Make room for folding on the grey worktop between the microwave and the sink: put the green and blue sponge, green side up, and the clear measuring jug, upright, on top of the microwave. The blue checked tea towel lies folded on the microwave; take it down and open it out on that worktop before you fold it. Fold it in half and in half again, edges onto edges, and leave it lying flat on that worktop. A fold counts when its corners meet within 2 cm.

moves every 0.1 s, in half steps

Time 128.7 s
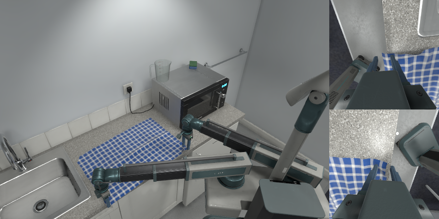C539 R540801509501600500562500421036e561738496 L423801408500600500439500579037e448738411

R502502499 L502502499
R502504499 L502502499
R500504500 L502504499
R501506502 L503504501
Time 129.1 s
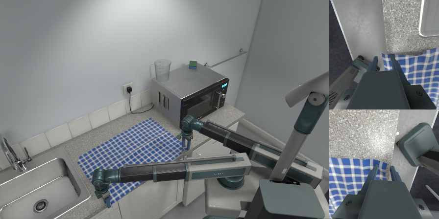C539 R540802509501600500562500421036e561740496 L423803408500600500439500579037e448740410

R503506501 L503504501
R502506499 L502504499
R502506499 L502504499
R502506499 L502506499
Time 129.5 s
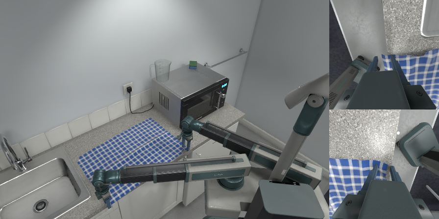C539 R540804509501600500562500421036e561742496 L423805408500600500439500579037e448742410

R503508501 L502506499
R503508501 L502506499
R500496500e498498501 L502496499e498498501
hold
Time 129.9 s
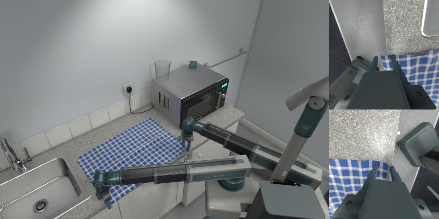C539 R540805509500600501562501421036e561743496 L423805408499600501439498579037e448743410

hold
hold
hold
L501496502
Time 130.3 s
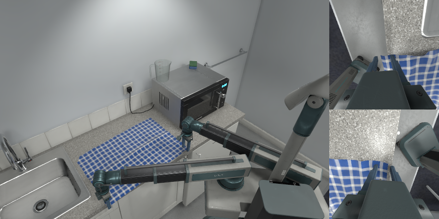C539 R540805510501600500562500421036e561742496 L423805408499600501439499579037e448742410

L498496505
L496496509
L494496510
L494496510
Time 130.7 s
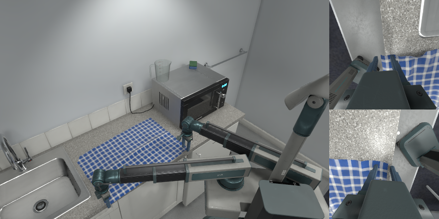C539 R540805509501600500562500421036e561742496 L422805409500600500439499579036e447742411

L494496510
L494496510
L494496510
L494496510
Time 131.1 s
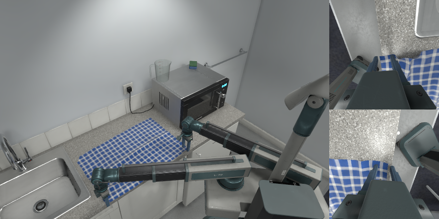C539 R540805509501600500562500421036e561742496 L420805411500600500439500579037e446742413

L494496510
L494496510
L494496510
L494496510
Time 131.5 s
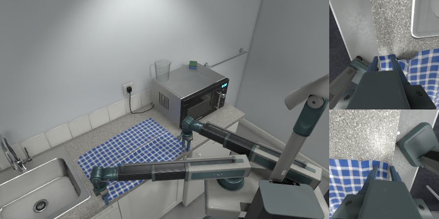C539 R540805509501600500562500421036e561742496 L419805413500600500439500579037e444742415

L494496510
L495496507
hold
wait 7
L502496499500500500493
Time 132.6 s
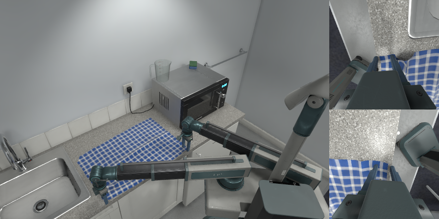C539 R540805509501600500562500421036e561742496 L418805414500600500439499579037e443742416

L502496499500498500485
hold
L500496500500498500475
hold
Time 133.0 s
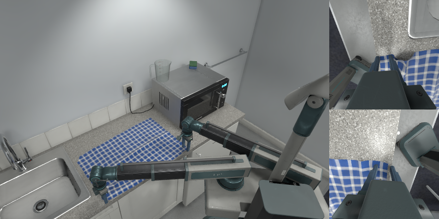C539 R540805510501600500562500421036e561742496 L417805415499600501439499579020e443742416

L504496498497496499490
L504496498497496499494
L502496499500498500495
L501496497500498500500
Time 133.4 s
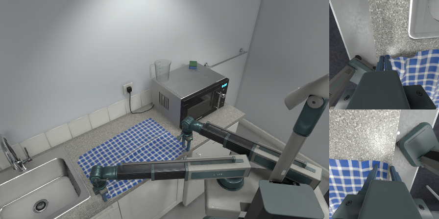C539 R540805510501600500562500421036e561742496 L418805415500600501437499578002e443742416

hold
hold
L502496499498498501500
hold
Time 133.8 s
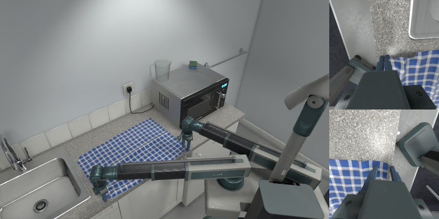C539 R540805509501600500562500421036e561742496 L418805415499600500436499577002e443742416

L501496497496498505500
L501494497488502515500
L502492499481506523500
L502488499480506526500
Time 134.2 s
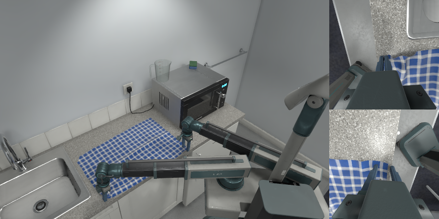C539 R540805510501600500562500421036e561742496 L417805415487599491438500578002e450742421

L500484500482504523500
L502488499488502513500
hold
hold
hold
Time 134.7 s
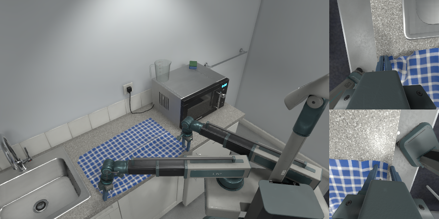C539 R540805509501600500562500421036e561742496 L417803415480597484439500579002e456742425

hold
R502498499
R502500499 L502498499
R502502499 L502500499
R502496499 L502496499
hold
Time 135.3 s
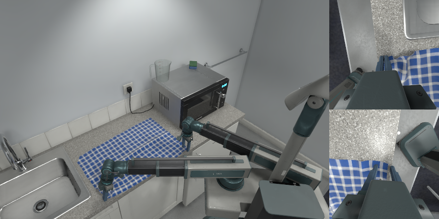C539 R540805509500600501562501421036e561742496 L417803414480597484439500579002e456742425

L501496502
hold
hold
R502498499500500500494
R502498499500502500487
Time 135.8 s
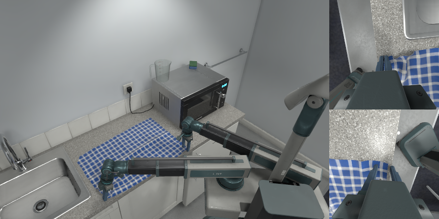C539 R540805509500600501562500421036e561742496 L417803414480597484439500579002e456742425

hold
R502498499498502501482
hold
R503498501499502498493
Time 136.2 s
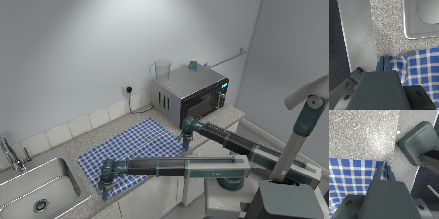C539 R540805509500600500561500420015e562742496 L417803414480597484439500579002e456742425

hold
R503498501500502500495
hold
R503498501500502500500
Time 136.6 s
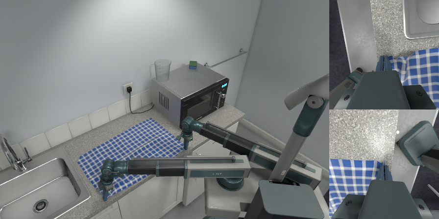C539 R540805509500600500559500419002e561742496 L417803415480597484439500579002e456742425

hold
R503498501500502500500
hold
R503498501500502500500
hold
R503498501500502500500
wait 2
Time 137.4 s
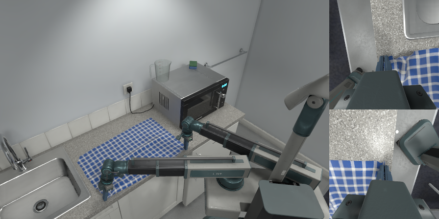C539 R540805509500600500558500418002e561742496 L417803414480597484439500579002e456742425

R503498501500500504500 L502494499497500504500
R504496498501500511500 L504492498496500506500
R505496497503498519500 L505488497494500510500
R506492495502498526500 L506486495490500512500
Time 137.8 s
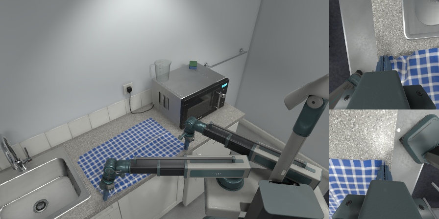C539 R540805509490600501558506419002e566742495 L418802414475595481439500579002e459742426

R507488492500498531500 L508482494488500515500
R507482492502498535500 L507476492487500518500
R508476494503498537500 L507474492485500519500
R507470492503496537500 L508472494485500519500
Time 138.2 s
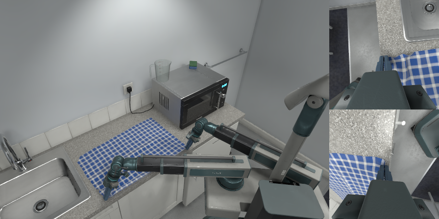C539 R541802507468595501556520420002e582742492 L419799413464589472439500579002e467742430

R505464493504496538500 L507470492485500519500
R507458492504498538500 L507468492486498521500
R507454492503498537500 L507464492486500521500
R507450492503498537500 L509460491484500522500
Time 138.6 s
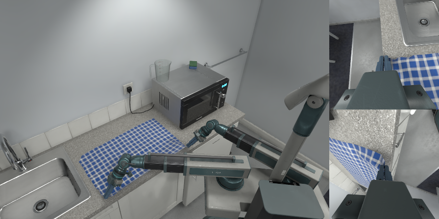C539 R542794506443582502550537421002e597742488 L421792411452579463439500579002e476742433

R509444491504500538500 L510452488481500525500
R508440489503500537500 L509444487480500526500
R511436490501500538500 L507438487479500529500
R510432488501500538500 L507432487477500530500
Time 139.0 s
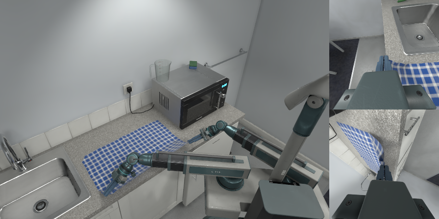C539 R544780503420560503536552422002e611742484 L422780409436559451439500579002e486742436

R510428488502500539500 L510426488477500530500
R510426488501500538500 L510424488477500530500
R511426490503500537500 L510424488477500530500
R509426491503500537500 L508426489479500529500
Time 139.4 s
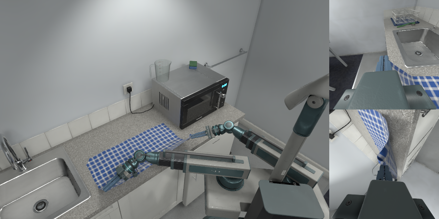C539 R546765501407536503520561423002e620742481 L424765406426535443439500579002e495742439

R507434496502500530500 L504434495484500526500
R502450504505502522500 L499448503489502522500
R491472518508506512500 L488472515499506516500
R481494532510508502500 L475492526510510511500
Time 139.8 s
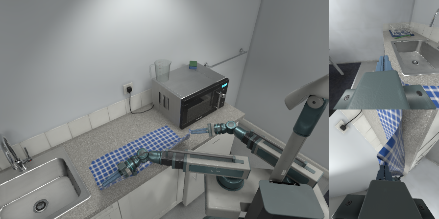C539 R544757503403523507510566426002e622742480 L423757409420524444442495581002e499742440

R469512545512512492500 L463508541519516506500
R463522555515514486500 L457520551524518503500
R459528561516516483500 L454524555528520502500
R459530561517516480500 L455524557530520501500
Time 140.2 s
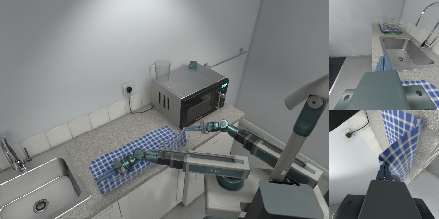C539 R535762515407531520510573432002e613742484 L414763420414532461453478585002e494742441

R459532557516514478500 L456528554531520495500
R462536549515514477500 L462534549529518492500
R468540543511514474500 L468540543529516487500
R473544539508512471500 L472542541529516483500
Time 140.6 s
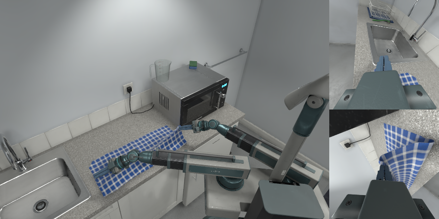C539 R528769524415543531516577438002e600742488 L406770429413543478460464584002e486742440

R474544538507512470500 L474544538528516481500
R475544535509512469500 L475542535528514479500
R476542532507510470500 L475540535527514477500
R478538531505510470500 L477538534526514476500
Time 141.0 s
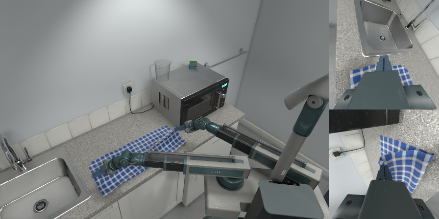C539 R521780533432560542530575441002e585742491 L399781438420561500463451579002e476742437

R480538531502508470500 L480538531523512475500
R481540530498506470500 L481538530519510472500
R483540529493506470500 L481540530516508469500
R483540524490504471500 L481540525512508467500
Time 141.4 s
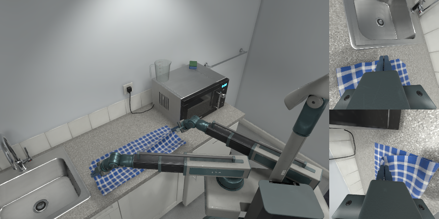C539 R516789539449575543543565438002e571742497 L394790445436576514457449575002e462742435

R484538522487504471500 L484536522511508465500
R485534523488504472500 L486532521511506465500
R486528521489502474500 L488524520509504469500
R489522517491502478500 L489518519507504474500
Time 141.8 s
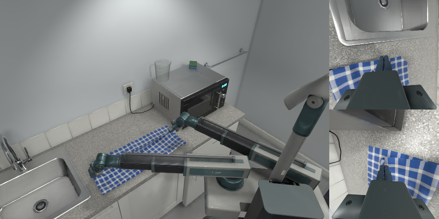C539 R512797544467587537553550431002e556742506 L391798450457587523449455573002e445742434

R493514513492502484500 L492510515506504481500
R497506508495502489500 L495502507504504487500
R500502504 L499498503
R502498499499500498500
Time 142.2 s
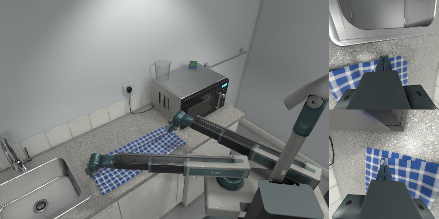C539 R511799546473590535556544429002e549742510 L390799451465590526447458573002e437742434

R502496499
hold
hold
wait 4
R500492504504500503500 L497490504504500503500
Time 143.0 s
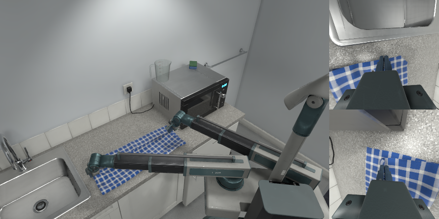C539 R511799546473590535556544429002e549742510 L390799451465590526447458573002e437742434

R498486510510498506500 L496484509508502507500
R495476516516498510500 L495476516514502513500
R492468524521498514500 L492466524516504519500
R489460528524496517500 L489458528521504523500
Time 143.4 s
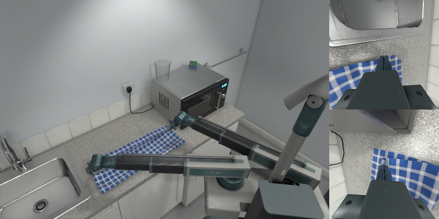C539 R509795549467583544553555435002e552742508 L388795455457584535452447570002e440742433

R487452531530496519500 L489450531523504527500
R488444533530496519500 L488444533523504527500
R486440534532496519500 L485438537525506528500
R483436538532496519500 L483434538525506528500
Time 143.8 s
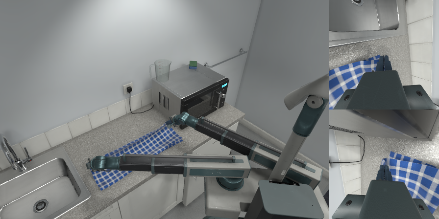C539 R506784557454567559546574451002e556742506 L385784463444566550467427560002e445742431

R480432540533498517500 L480432540524506526500
R474432545534498514500 L474432545526508525500
R466430549535498511500 L467430550525510523500
R462428553536498509500 L462428553525510523500
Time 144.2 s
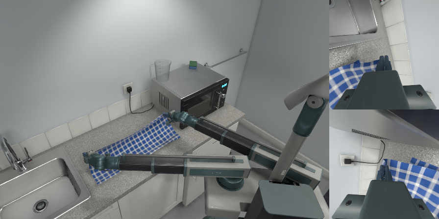C539 R500771567447545572538589473002e554742508 L378771472437545563485413547002e444742432

R459426557538500508500 L461426556525512523500
R459426557537500506500 L459426557525512523500
R460428554536500504500 L460426554525510523500
R466432549532502506500 L465430549522508520500
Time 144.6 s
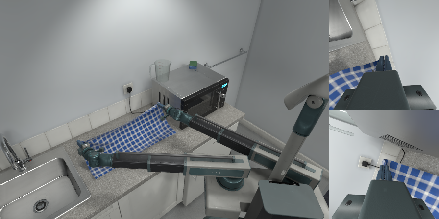C539 R491758577445524580534594495002e546742514 L370758483437524574502405533002e434742437

R472438541528502506500 L472438541519506520500
R480452531521502503500 L479450529514504515500
R488466520514502502500 L487464518512504510500
R495478507508500503500 L496478509
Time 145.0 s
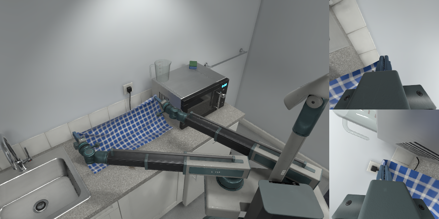C539 R484747586446507584531594513002e540742520 L363747492438506579515403520002e427742441

R501488502 L501488502
L502492499
hold
hold
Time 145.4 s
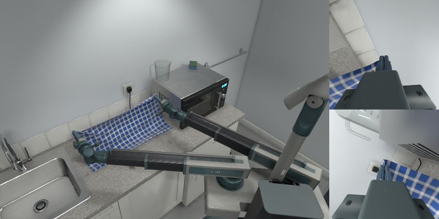C539 R484746586445505584530594514002e540742520 L363746492439505579516403519002e427742441

hold
hold
R501496497 L503494496
hold
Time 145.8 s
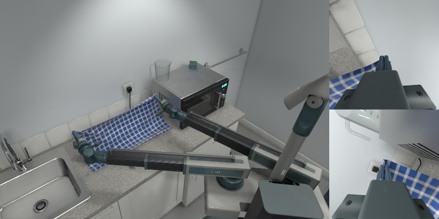C539 R484746586445505584530594514002e539742520 L363746492439505579516403519002e427742441

hold
hold
hold
R504492498 L502490499
R504484498e498490501 L502482499e498490501
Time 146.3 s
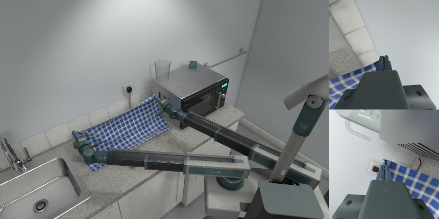C539 R484746586445505584530594514002e539742520 L363746492439505579516403518002e427742441

R502474499e496478502 L502472499e498478501
R502464499e496470502 L504464498e498470501
R502456499e496464502 L504456498e498464501
R502448499e498458501 L502446499e498458501
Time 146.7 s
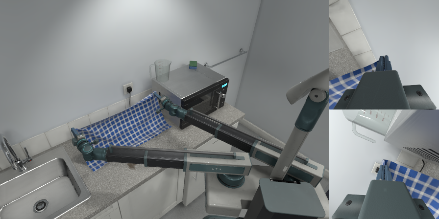C539 R484739586445505584530594514002e539736520 L363739492439505579516403519002e427736441

R504440498e498456501 L502438499e496456502
R504440498e498456501 L502438499e498456501
R502442499e496458502 L502442499e498458501
R503446501e496456502 L502446499e498456501
